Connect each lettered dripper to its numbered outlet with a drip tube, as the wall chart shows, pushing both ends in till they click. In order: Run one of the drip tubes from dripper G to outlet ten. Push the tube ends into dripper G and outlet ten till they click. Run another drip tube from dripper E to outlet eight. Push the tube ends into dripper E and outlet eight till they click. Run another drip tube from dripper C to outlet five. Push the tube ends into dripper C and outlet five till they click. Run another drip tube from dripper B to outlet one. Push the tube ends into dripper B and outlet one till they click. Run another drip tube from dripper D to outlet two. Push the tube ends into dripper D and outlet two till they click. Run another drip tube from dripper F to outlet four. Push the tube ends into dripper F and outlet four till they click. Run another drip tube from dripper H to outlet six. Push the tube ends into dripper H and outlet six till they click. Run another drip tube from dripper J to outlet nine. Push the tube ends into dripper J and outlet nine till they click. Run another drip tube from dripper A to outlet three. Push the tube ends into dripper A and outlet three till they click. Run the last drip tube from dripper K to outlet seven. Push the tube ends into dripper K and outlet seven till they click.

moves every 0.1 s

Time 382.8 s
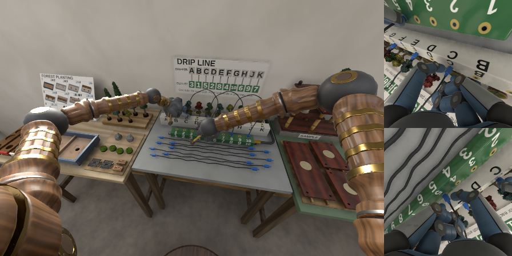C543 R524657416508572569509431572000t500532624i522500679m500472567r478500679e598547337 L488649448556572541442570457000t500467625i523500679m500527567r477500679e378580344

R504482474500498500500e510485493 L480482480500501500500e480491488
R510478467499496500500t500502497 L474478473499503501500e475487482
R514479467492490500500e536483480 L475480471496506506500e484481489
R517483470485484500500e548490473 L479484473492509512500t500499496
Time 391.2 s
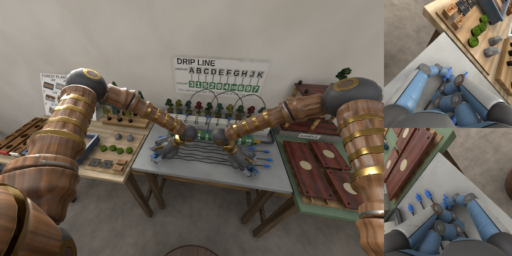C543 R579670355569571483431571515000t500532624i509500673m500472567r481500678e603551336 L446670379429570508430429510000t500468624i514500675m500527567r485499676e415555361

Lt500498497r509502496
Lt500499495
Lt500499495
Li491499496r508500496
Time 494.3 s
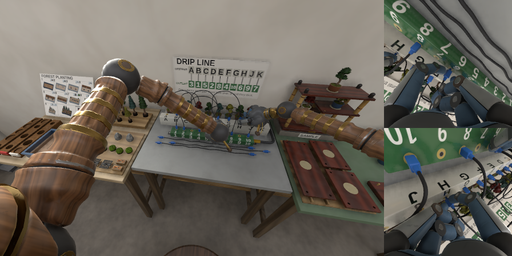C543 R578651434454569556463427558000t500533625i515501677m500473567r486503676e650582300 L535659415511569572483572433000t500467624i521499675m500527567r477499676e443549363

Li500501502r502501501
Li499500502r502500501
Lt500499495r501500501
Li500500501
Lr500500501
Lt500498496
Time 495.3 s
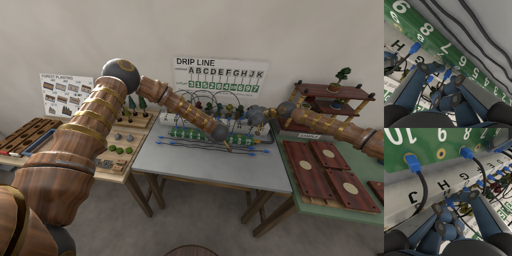C543 R578651434454569556463427558000t500533625i521501676m500473567r480503676e650582300 L535659415511569572483572433000t500467625i522500679m500527567r478500679e443549364

Rt500501496i504499502r496498502
Ri501499502r498498502
Rt500501496i499499501
Rt500501495i498500501r500499501 Lt500499495
hold
Lt500499496
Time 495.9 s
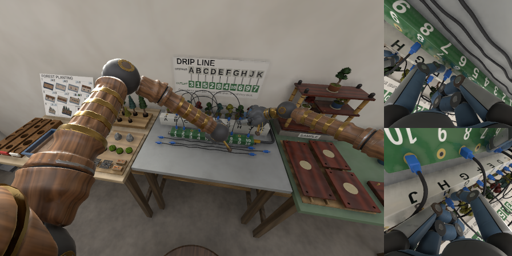C543 R578651434454569556463427558000t500532624i522500679m500473567r477500679e650582300 L535659415511569572483572433000t500467625i522500679m500527567r478500679e443549363

hold
Rt500502496r501500500 Lt500498497
Rt500502497
R498497499t500502497 L499498500
R496488501501500496500t500502497 L498491502499500497500
R495480503501500494500e495475510 L498484504497500495500
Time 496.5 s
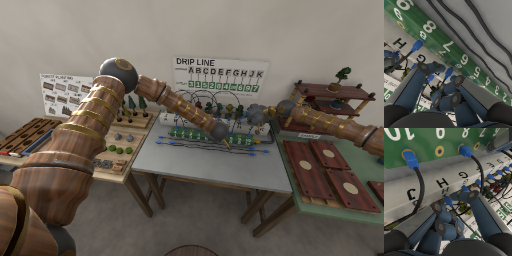C543 R577648435456570557460428557000t500533626i522500679m500473567r478500678e649579300 L535657416512569571485572432000t500467625i522500679m500527567r478500679e441548363

R495484502501501495500 L497487503t500499496
R497494500 Lt500499495
Rt500501495 Lt500499496
hold
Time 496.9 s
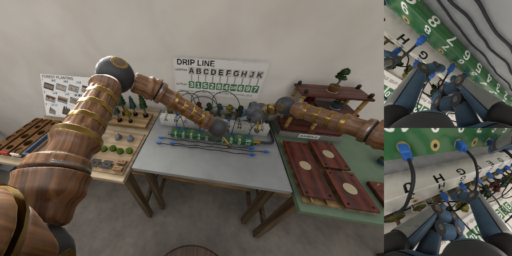C543 R577647436459571558459429557000t500533624i522500679m500473567r478500678e649574302 L535656417514570570486571431000t500467625i522500679m500527567r478500679e439547363

Lt500498497
Rt500501497
Rt500502497
R498498499
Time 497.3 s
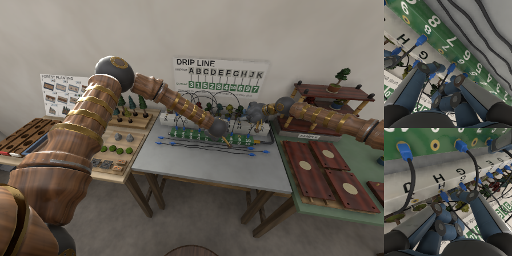C543 R577646436459571558459429557000t500533625i522500679m500473567r478500678e649574302 L535655417514570570486571431000t500467625i522500679m500527567r478500679e439547363

hold
Lt500499496
Lt500499495
Rt500501496 Lt500499496
Rt500501495 Li494500500r506500500
Rt500501496 Lt500498497
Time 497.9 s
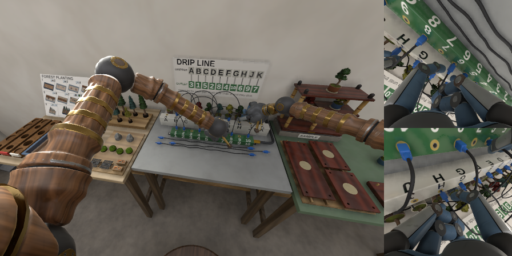C543 R577646436459571558459429557000t500533624i522500679m500473567r478500678e649574302 L535655417514570570486571431000t500467625i520500679m500527567r480500679e439547363

Li494500499r506500499
Rt500502497 Li492500497r508500497
Li491500497r509500497
Li492500497r508500497
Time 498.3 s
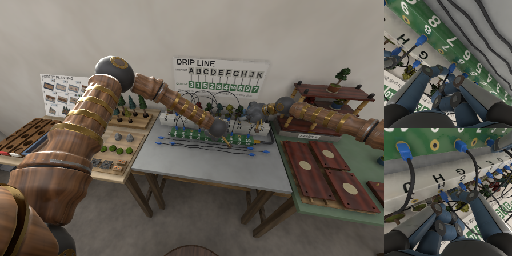C543 R577646436459571558459429557000t500533626i522500679m500473567r478500678e649574302 L535655417514570570486571431000t500467625i512500677m500527567r488500677e439547363

Lt500499496i491500496r509500496
Lt500499495i490500495r510501495
Rt500501496 Lt500499496
Rt500501495 Lt500498497
Rt500501496
hold
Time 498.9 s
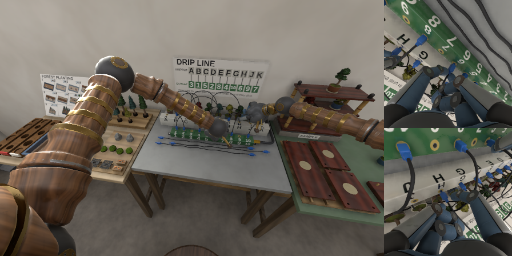C543 R577646436459571558459429557000t500533625i522500679m500473567r478500678e649574302 L535655417514570570486571431000t500467625i511500678m500527567r489500678e439547363

Rt500502497
Ri494500500r506500500
hold
Ri494500499r506500500
Ri492500497r507500498
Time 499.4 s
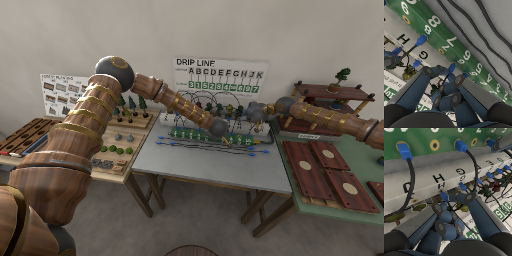C543 R577646436459571558459429557000t500533625i516500679m500473567r484500679e649574302 L535655417514570570486571431000t500467625i511500678m500527567r489500678e439547363

Rt500501496i491500497r508500497
Rt500501495i492500497r509500496
Rt500501496i491500496r509500496
Ri490500495r509499496
Rt500502497i489499494
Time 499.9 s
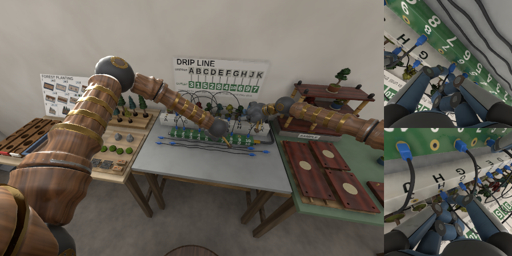C543 R577646436459571558459429557000t500533624i510500677m500473567r489500678e649574302 L535655417514570570486571431000t500467625i511500678m500527567r489500678e439547363

Ri488499493
Rt500501495
Rt500501496
Rt500501495
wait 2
R499500499
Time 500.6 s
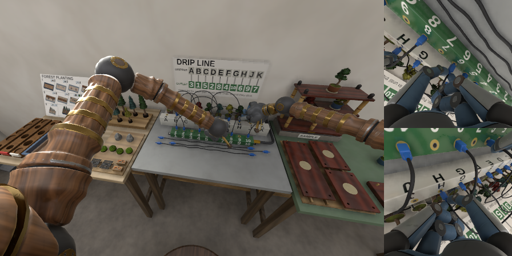C543 R577646436459571558459429557000t500532624i510500677m500473567r489500678e649574302 L535655417514570570486571431000t500467625i511500678m500527567r489500678e439547363

hold
hold
R499500499
R500504498 L499503499
R500509498 L499507499
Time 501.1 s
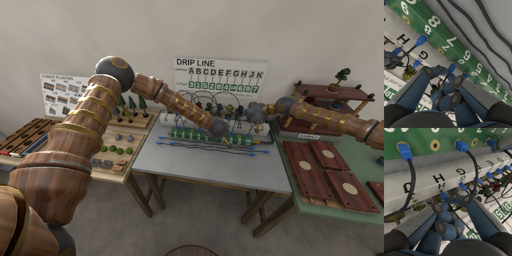C543 R577647436459570558459429557000t500532624i510501677m500473567r489501678e649574302 L535656417514570570486571431000t500467625i511499678m500527567r489499678e439547363

R499512498 L498510498
R499513498 L498512498
R500515498t500502497i489494494 L499513499499500500500
R500514499t500501495i489491493 L499513499498500500500
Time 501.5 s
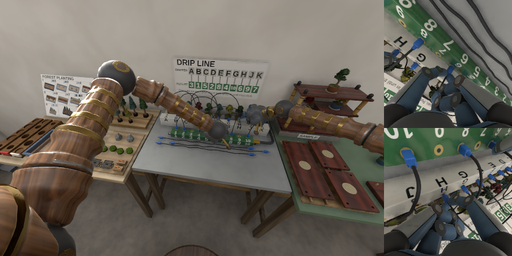C543 R577650436459570558459428557000t500532624i509505676m500473567r488506678e649577302 L535659417514570570486571431000t500467625i511495677m500527567r489496678e440551365

R500515498498499499500i488491493 L499511498
R499514499t500501495 L498512498
R499513499498500499500t500502496 L498512499t500499496
Rt500502497i489491493
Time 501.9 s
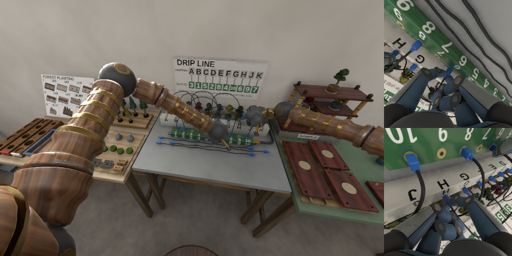C543 R578651436458570558459428556000t500532624i509506676m500473567r487508678e650579303 L535660417514570570486572431000t500467625i511491677m500527567r489491677e440552366

Lt500499495
R499512501 L499510500t500499496
hold
hold
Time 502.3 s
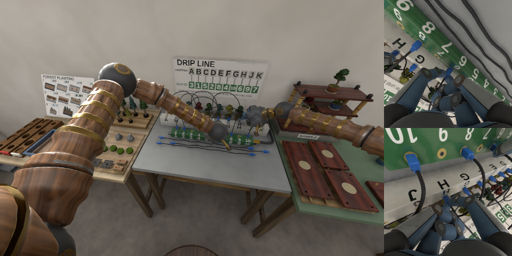C542 R578651436458570558459428556000t500533624i509507675m500473567r488508677e650579303 L536660417514570570486572432000t500467625i511491677m500527567r489491677e440552366

hold
hold
R498505502497500499500 L499503502
R497500503 L499497503497500500500
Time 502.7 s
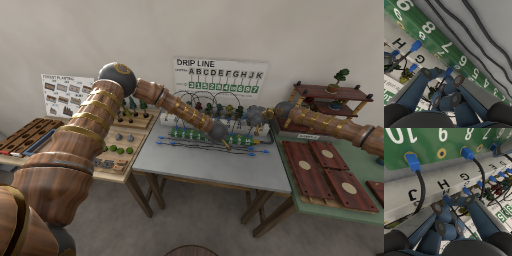C543 R578651436458570557459429557000t500533625i510506675m500473567r488507678e649578303 L535659417514570570486571431000t500467624i511492677m500527567r489493677e439552366

R497500503 L499497502
hold
R499503500499500499500 Lt500498497
Li490502495r510503495
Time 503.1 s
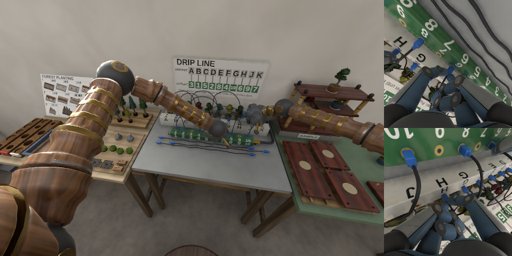C543 R577650435459571557458430558000t500533624i510501676m500473567r488503678e649577303 L535658417514571569486570430000t500467624i511497678m500527567r489498678e438550364

Lt500499495i506500501r494500501
Ri493498498 Lt500499496
Rt500502497i494497499 Lt500499495
Ri494496499 Lt500499496i506501500r494500500
